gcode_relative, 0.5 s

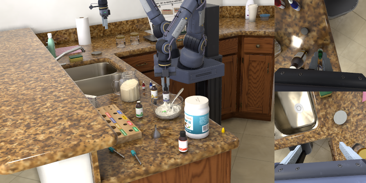R 357 -550 239, 0 0 -100, -17 -99 0, 110. L 354 373 49, 1 0 -100, -92 40 -1, 12. Base. Camera 1149 1941 732, -35 -86 -37, -91 40 -7

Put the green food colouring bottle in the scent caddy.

T1 G91 G1 X0.0 Y0.4 Z0.2
T2 G91 G1 X-0.4 Y0.5 Z2.8 A0.0 B0.0 C0.0 S29.6
